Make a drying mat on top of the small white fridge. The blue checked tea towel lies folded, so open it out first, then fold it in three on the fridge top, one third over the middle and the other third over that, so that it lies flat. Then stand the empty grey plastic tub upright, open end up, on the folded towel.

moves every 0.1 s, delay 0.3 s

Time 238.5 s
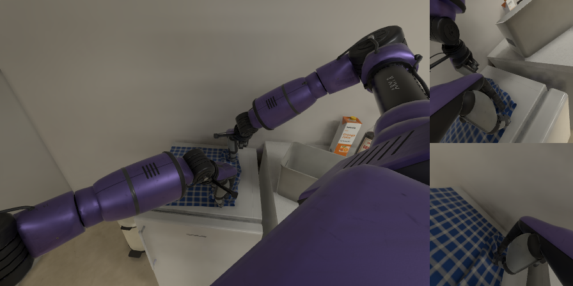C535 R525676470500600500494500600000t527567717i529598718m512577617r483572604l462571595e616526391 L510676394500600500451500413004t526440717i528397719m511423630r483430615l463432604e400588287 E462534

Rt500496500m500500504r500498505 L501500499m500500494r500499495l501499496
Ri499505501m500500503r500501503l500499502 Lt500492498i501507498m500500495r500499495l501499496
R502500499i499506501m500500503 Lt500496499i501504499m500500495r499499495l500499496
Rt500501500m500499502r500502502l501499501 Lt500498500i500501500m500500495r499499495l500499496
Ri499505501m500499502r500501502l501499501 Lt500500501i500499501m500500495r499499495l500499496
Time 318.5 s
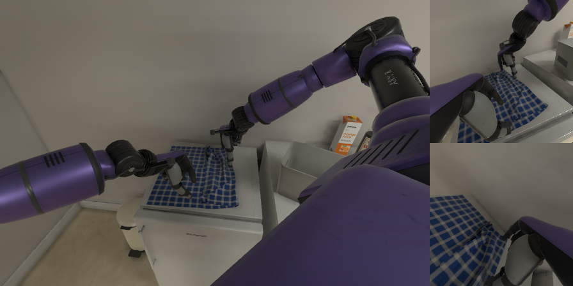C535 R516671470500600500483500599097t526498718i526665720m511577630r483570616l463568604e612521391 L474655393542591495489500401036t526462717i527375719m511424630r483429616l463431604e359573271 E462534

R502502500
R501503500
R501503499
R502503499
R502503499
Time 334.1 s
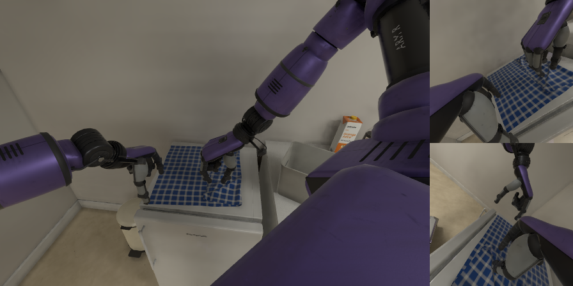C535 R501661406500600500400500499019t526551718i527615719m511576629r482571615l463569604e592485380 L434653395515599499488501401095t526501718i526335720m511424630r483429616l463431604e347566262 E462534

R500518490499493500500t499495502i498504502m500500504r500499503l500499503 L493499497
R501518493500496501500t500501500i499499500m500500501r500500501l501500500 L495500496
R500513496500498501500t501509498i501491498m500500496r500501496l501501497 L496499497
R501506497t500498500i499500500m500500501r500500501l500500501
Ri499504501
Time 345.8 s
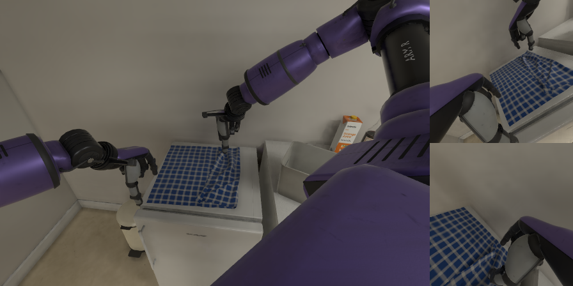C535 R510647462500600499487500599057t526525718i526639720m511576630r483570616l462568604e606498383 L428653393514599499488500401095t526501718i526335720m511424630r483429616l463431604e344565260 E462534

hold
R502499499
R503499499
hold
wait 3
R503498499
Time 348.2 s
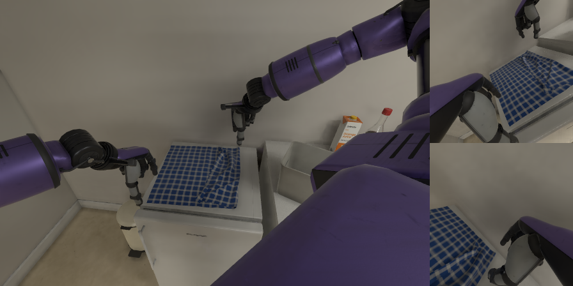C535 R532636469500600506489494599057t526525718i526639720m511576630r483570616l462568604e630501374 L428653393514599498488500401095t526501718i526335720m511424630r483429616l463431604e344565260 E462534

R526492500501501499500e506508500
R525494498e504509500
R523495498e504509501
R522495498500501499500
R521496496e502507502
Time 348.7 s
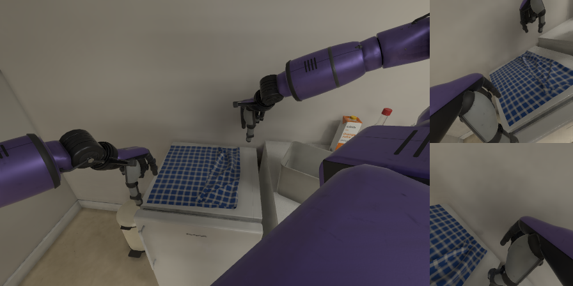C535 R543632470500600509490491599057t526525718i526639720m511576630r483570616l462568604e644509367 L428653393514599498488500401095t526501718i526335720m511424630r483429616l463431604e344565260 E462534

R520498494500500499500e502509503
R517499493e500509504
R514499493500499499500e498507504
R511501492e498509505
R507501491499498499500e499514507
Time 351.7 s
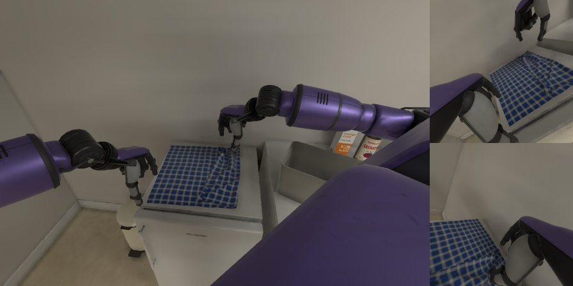C535 R514632449488598513456483588057t526525718i526639720m511576630r483570616l462568604e657573366 L428653393514599499488500401095t526501718i526335720m511424630r483429616l463431604e344565259 E462534

R500498498500499501500
hold
hold
hold
hold
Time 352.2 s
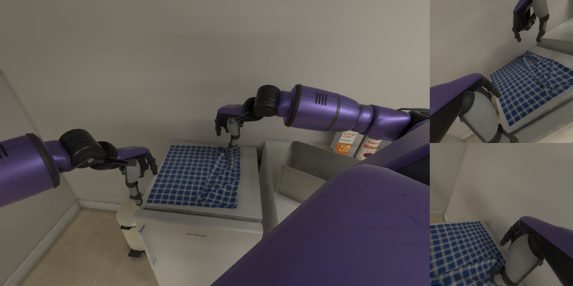C535 R511632448487598514454482587057t526525718i526639720m511576630r483570616l462568604e656574367 L428653393514599499488500401095t526501718i526335720m511424630r483429616l463431604e344565260 E462534

hold
hold
R503499500
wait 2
R502499499
R502499501501501500500t500502500i500498500
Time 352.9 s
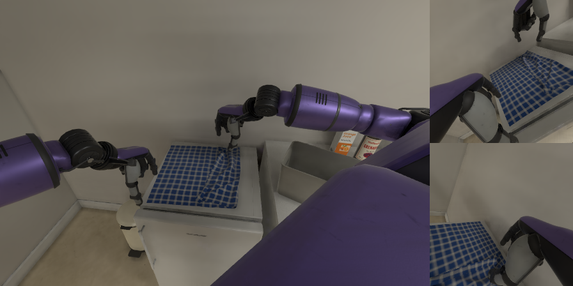C535 R511632448487598513454482587057t526525718i526639720m511576630r483570616l462568604e656574367 L428653393514599499488500401095t526501718i526335720m511424630r483429616l463431604e344565260 E462534

R502500504500503499500t500506499i500494499m500500497r500500497l501501497
R503502509499506498500t500501500i500499500m501500500r499500500l501500500
R502503515499509498500t500509499i501491499m500500498r500500498l501500499
R502506520498511497500t500501500i500498500m500500502r500500501l500500501
R502508522498512497500t500504500i500496500r500500501l500500501
R503510524498513497500t500503501i500497501
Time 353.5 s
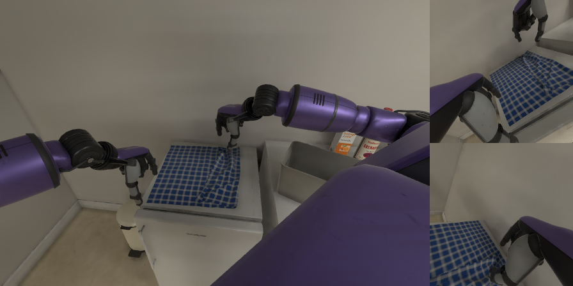C535 R512632450488598513458483589051t527528717i526635719m511576628r483570614l463569603e653578369 L428653393514599499488500401095t526501718i526335720m511424630r483429616l463431604e344565260 E462534

R503513524498513497500t500504500i500496500
R503515524498512497500t500505500i500496500
R502517523498512497500t500506500i500495500
R502518523499512498500t500506500
R502519523499511499500t500506500i500495500
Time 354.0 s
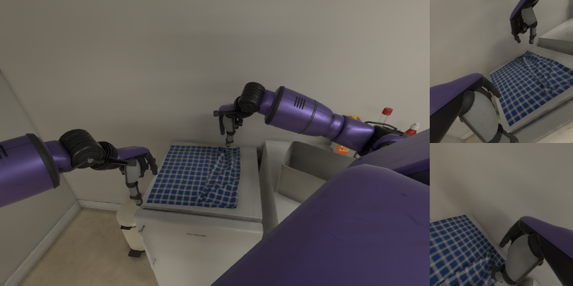C535 R513638463496600508481491598041t527535718i527629719m511576630r483570616l462568604e636595377 L428653393514599499488501401095t526501718i526335720m511424630r483429616l463431604e344565259 E462534

R502521522499510499500t499507500i499495500
R503524521500510499500i499495500
R503526518500509499500t500505500i500495500
R503526516500507500500i500494500e473514505
R503521514501506500500t501501500i500498500
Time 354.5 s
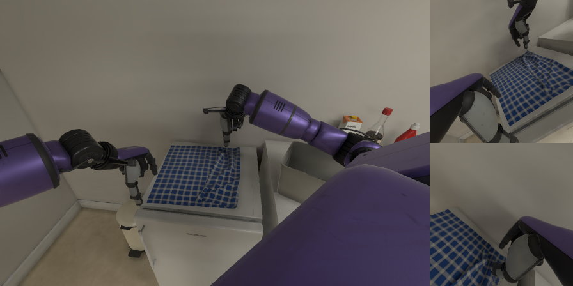C535 R514649475499600502501498600028t526545718i527622720m511576630r483570616l462568604e622604381 L428653393514599499488501401095t526501718i526335720m511424630r483429616l463431604e344565259 E462534

R503515510502505500500t500508498i500492498m500500497r500501497l501500498
R501509505t500501500i499497500m499500500r500501500l501500500
R501504502502501500500t500503499i500495499m500500499r500500499l501500499
Rt501508498i501491498m500500495r500500495l500501496
Rt500498500i500501500m500500501r500500501l500500501
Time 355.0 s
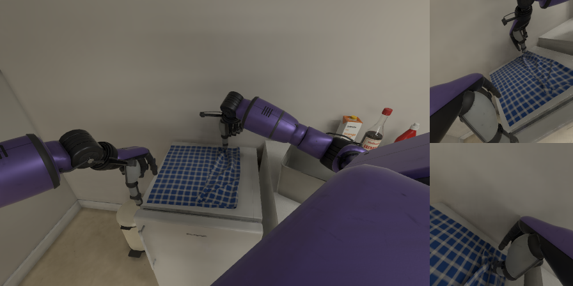C535 R515660483500600499512501599019t527550717i527616719m511576629r483570615l463568604e616608382 L428653393514599499488500401095t526501718i526335720m511424630r483429616l463431604e344566259 E462534

Ri499504501r500500503
Rt499493502
hold
R500499499
hold
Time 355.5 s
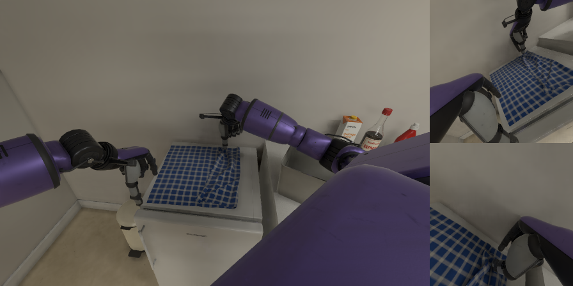C535 R515662484500600500513500599016t526552717i527613719m511576629r483571615l463568604e616608381 L428653393514599499488500401095t526501718i526335720m511424630r483429616l463431604e344566260 E462534

hold
hold
R501498500e488500505
Re491491508
Re494485510
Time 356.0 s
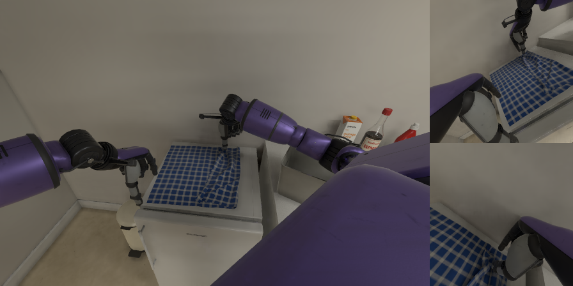C535 R515662483500600500513500599020t526549718i527614719m511576629r483571616l463568604e616608381 L428653393514599499488500401095t526501718i526335720m511424630r483429616l463431604e344566260 E462534

R501499498e494484510
Re494484510
Re494484509
Re493485509
Re492486509
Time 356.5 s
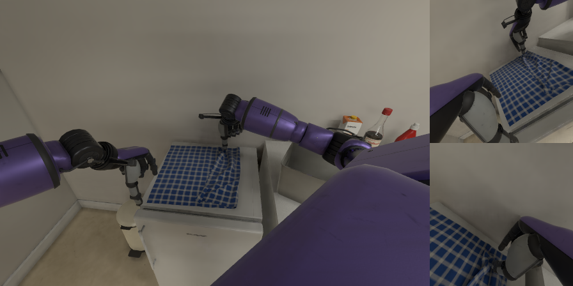C535 R515662484501600501513499599020t526549718i527614719m511576629r483571616l463568604e618601384 L428653393514599498488500401095t526501718i526335720m511424630r483429616l463431604e344566260 E462534

Re491486509
Re491487508
Re490487508
R501498499e489488508
Re489488508
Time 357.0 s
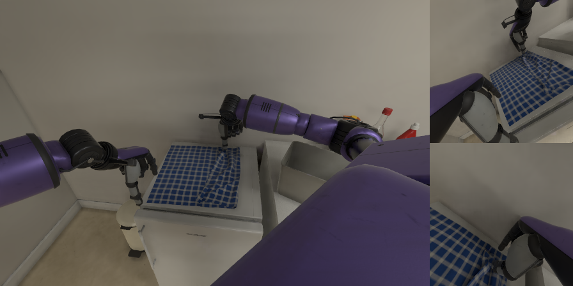C535 R515662484501600501513499599020t526549718i527614719m511576629r483571616l463568604e621590387 L428653393514599498488500401095t526501718i526335720m511424630r483429616l463431604e344565260 E462534

Re489488508
Re488489508
Re488489508
Re487489508
Re487489508
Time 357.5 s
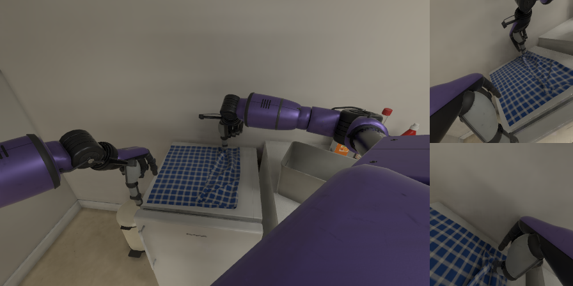C535 R515662484500600501513499599020t526549718i527614719m511576629r483571616l463568604e622581389 L428654393514599498488500401095t526501718i526335720m511424630r483429616l463431604e344566260 E462534

Re486489508
Re486489508
Re486489508
Re485489508
Re484489508
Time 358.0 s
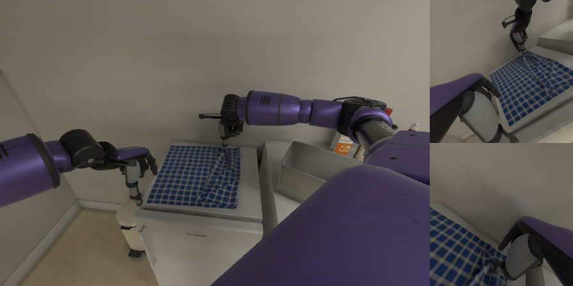C535 R515662484500600501513499599020t526549718i527614719m511576629r483571616l463568604e622571391 L428654393514599498488500401095t526501718i526335720m511424630r483429616l463431604e344566260 E462534

Re484488508
Re484488508
Re483488508
Re482489508
Re482488508
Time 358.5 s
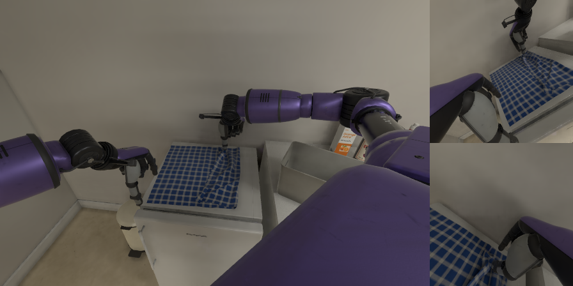C535 R515662484500600501513499599020t526549718i527614719m511576629r483571616l463568604e622562392 L428653393514599498488500401095t526501718i526335720m511424630r483429616l463431604e344566260 E462534

Re482487508
Re481486508
Re481486508
Re480487508
hold
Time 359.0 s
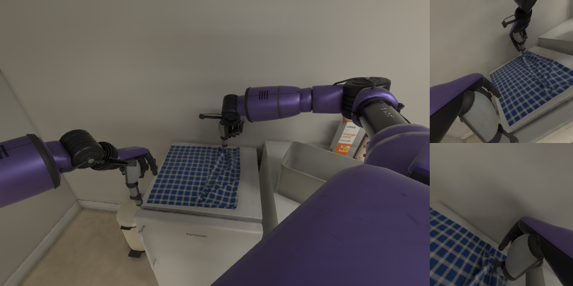C535 R515662484500600501513499599020t526549718i527614719m511576629r483571616l463568604e620554393 L428653393514599498488500401095t526501718i526335720m511424630r483429616l463431604e344565260 E462534

hold
hold
hold
hold
hold
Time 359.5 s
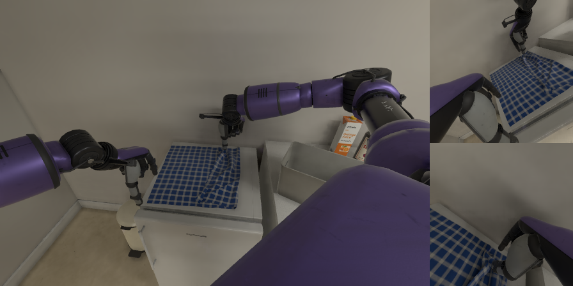C535 R515662484500600501513500599020t526549718i527614719m511576629r483571616l463568604e619551393 L428654393514599499488500401095t526501718i526335720m511424630r483429616l463431604e344566260 E462534

R501501499
R500503499
R500506500
R500508500
R500510499
R500511498e480504508
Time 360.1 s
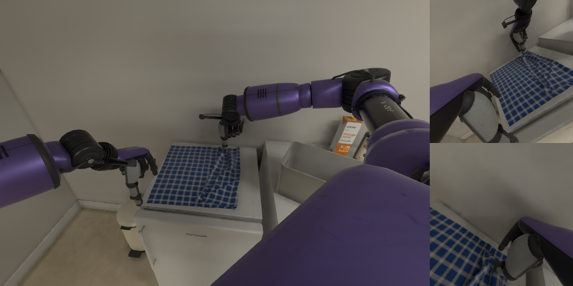C535 R515663484500600500513500599020t526549718i527614719m511576629r483571616l463568604e618551393 L428654393514599499488500401095t526501718i526335720m511424630r483429616l463431604e344566260 E462534

R500512499
R499511500
R499509499
R499508498
R500505498
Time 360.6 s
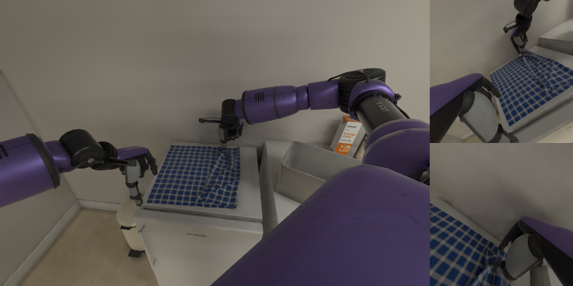C535 R514669484500600500513500599020t526549718i527614719m511576629r483571616l463568604e616552394 L428653393514599499488500401095t526501718i526335720m511424630r483429616l463431604e344565259 E462534

R500503499
R501501499500500500500
hold
hold
hold
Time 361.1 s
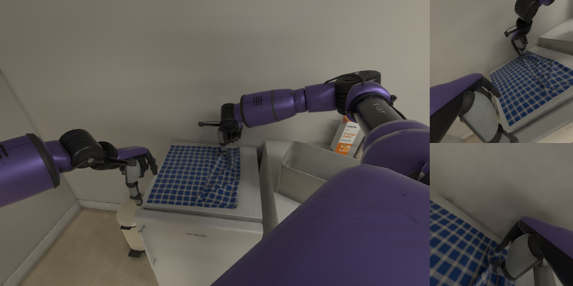C535 R514673484500600500513500599020t526549718i527614719m511576629r483571616l463568604e615554395 L428653393514599499488500401095t526501718i526335720m511424630r483429616l463431604e344565260 E462534

hold
R501500499
R502502498
R502503498
R502502498
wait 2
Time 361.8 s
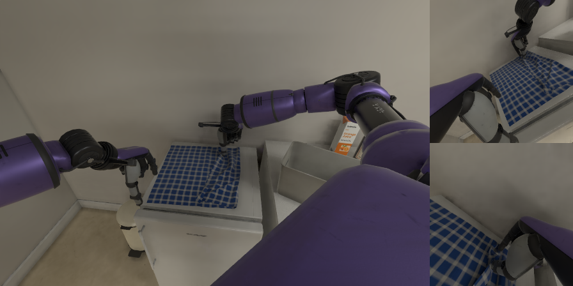C535 R514674484500600500513500599020t526549718i527614719m511576629r483571616l463568604e615554395 L428653393514599499488500401095t526501718i526335720m511424630r483429616l463431604e344565260 E462534

R501499499t500503500i499498500
Rt501508499i500495499m500501499r500500498l501500499
Rt501513497i501489497m500500495r500500495l501501495
Rt501514497i502487497m500499494r500500495
Rt500511497i501490497m500500494r500500495l501501496
Rt501514496i502487496m500500494r500501495l501501496
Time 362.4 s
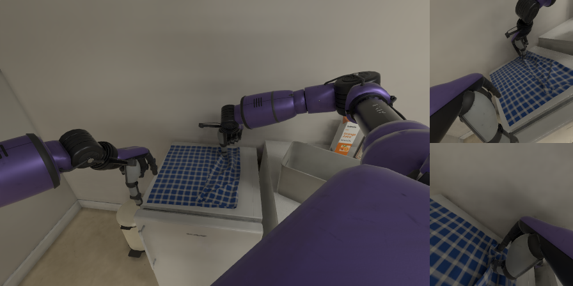C535 R514674484500600500513500599013t527555717i527611719m511576628r483571615l463568604e615554395 L428653393514599499488500401095t526501718i526335720m511424630r483429616l463431604e344565259 E462534

Rt501515496i502486496m500500495r500501495l501501496
Rt502513496i502487496m500500495r500501495l501501496
Rt501515495i502486495m500500495r499501495l500501496
Ri502485495m500500495r499501495l500501496
Rt502516495i503484495m500501496r499501496l500501496
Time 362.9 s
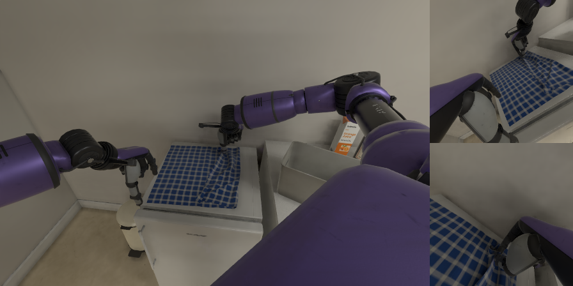C535 R514674484500600500513500599000t527571714i529596715m511576618r483571606l463570596e615554395 L428653393514599499488500401095t526501718i526335720m511424630r483429616l463431604e344565259 E462534

Rt502519494i503482494m500502497r500502497l500501497
Rt502520493i503481493m500502497r500502498l500501498
Rt502521492i503480492m500502498r499502498l500501499
Rt502522492r499502498
hold
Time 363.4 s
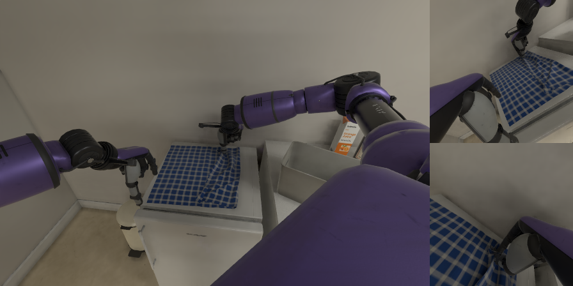C535 R514674484500600500513500599000t527571715i529596716m512578611r483573599l462573590e615554395 L428653393514599499488500401095t526501718i526335720m511424630r483429616l463431604e344565260 E462534

hold
Ri504479492
hold
hold
Rt502522492i503478492
hold
Rt502523491
Rt502524491i504478491
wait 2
R501497498500501500500i504477491
R501494498500503500500
R500490498500506499500t502525491
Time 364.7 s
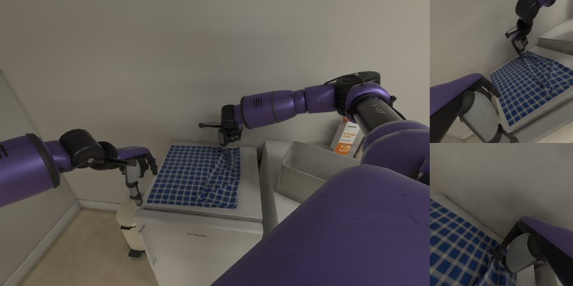C535 R514674484500600500513500599000t527570715i529595717m512579610r482575598l461573589e615554395 L428653393514599499488500401095t526501718i526335720m511424630r483429616l463431604e344565260 E462534

R499487498500507499500
R498485498500508499500
R498485499499510500500i504476490e473496509
R498486499499510500500
R498487499499510499500
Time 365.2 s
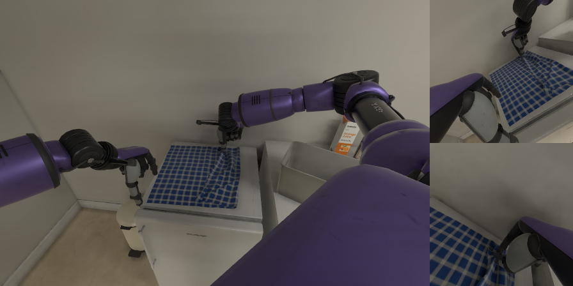C535 R514670483500600501522499598000t527571716i529595717m512579610r482575598l461573589e614553395 L428653393514599498488500401095t526501718i526335720m511424630r483429616l463431604e344565260 E462534

R497487499500510499500
R498487499500510500500
R498488498500510500500
R498489498500510501500
R498490498501510501500t503525490
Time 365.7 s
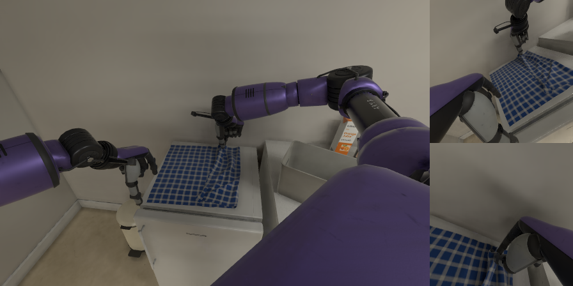C535 R513663483499600501540500592000t527571716i529595717m512579610r482575598l461573589e608550397 L428652393514599499488500401095t526501718i526335720m511424630r483429616l463431604e344565259 E462534

R498490499501510501500e473499507
R498491498501509502500
R497491498501509502500
R498493498502510502500
R498493498502510502500
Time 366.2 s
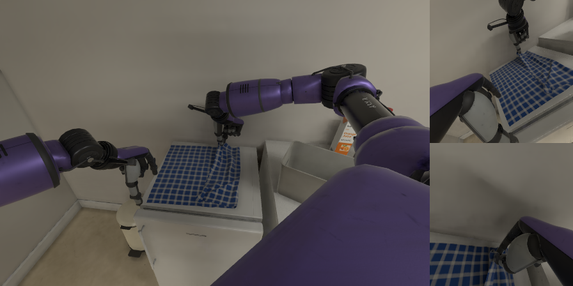C535 R511658483495600504558500581000t527571716i529595717m512579610r482575598l461573589e603549399 L428653393514599499488500401095t526501718i526335720m511424630r483429616l463431604e344565260 E462534

R498494498502508502500
R498495499502507502500
R499497499501505501500
R499498499501504501500
hold
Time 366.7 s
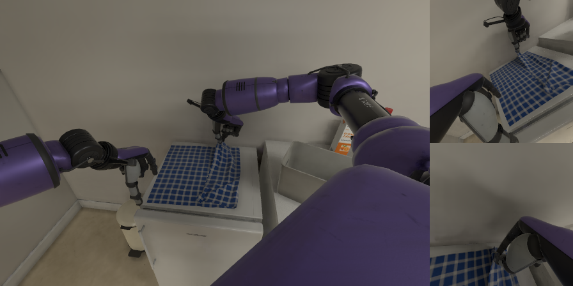C535 R509655483491599509571500570000t527571716i529595717m512579610r482575598l461573589e600549399 L428653393514599499488500401095t526501718i526335720m511424630r483429616l463431604e344565260 E462534

hold
hold
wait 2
R501498498500502500500
R500497498500504500500
R499497498501506501500
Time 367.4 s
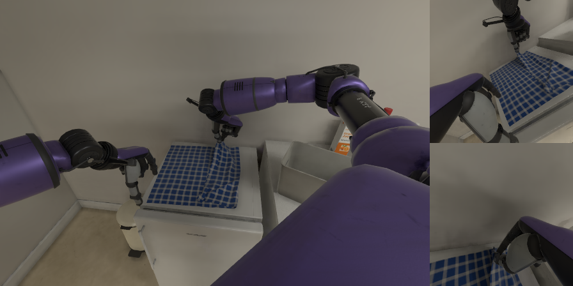C535 R509654483491599510574500568000t527571716i529595717m512579610r482575598l461573589e599549400 L428653393514599499488500401095t526501718i526335720m511424630r483429616l463431604e344565259 E462534

R498497498502509501500e474502505
R498497497502511501500
R498496497502512501500
R498497497502513501500
R497496498502513501500
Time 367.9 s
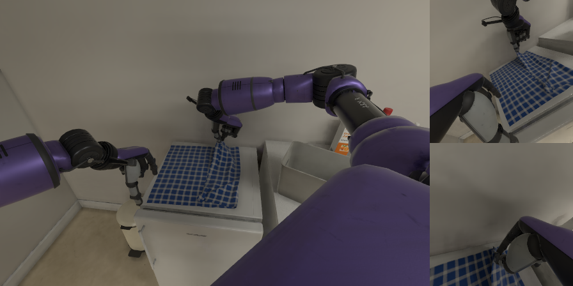C535 R508654482491599513580500561000t527571716i529595717m512579610r482575598l461573589e596550400 L428653393514599499488500401095t526501718i526335720m511424630r483429616l463431604e344565259 E462534

R497496497502512500500
R497496497502512500500
R496496497502512501500e466505504
R497496497502513500500
R497496497502513500500
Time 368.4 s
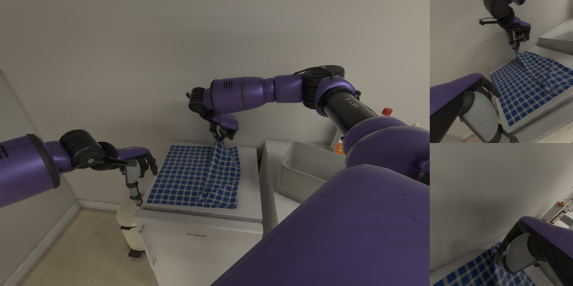C535 R507653482492598519592500540000t526571716i529595717m512579610r482575598l461573589e588551402 L428653393514599499488500401095t526501718i526335720m511424630r483429616l463431604e344566259 E462534

R496495497503512500500
R497496497503512500500
R497496497502512500500
R496496498502513500500
R496496498503513500500e462507500
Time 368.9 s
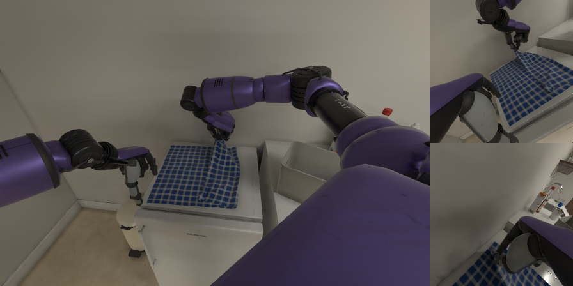C535 R505650481496596526599500515000t526571716i529595717m512579610r482575598l461573589e577552403 L428653393514599499488500401095t526501718i526335720m511424630r483429616l463431604e344565259 E462534

R497497498503512499500
R497496497503512499500
R498497497502511500500
R498498498502509500500
R498498499502507500500e470515498
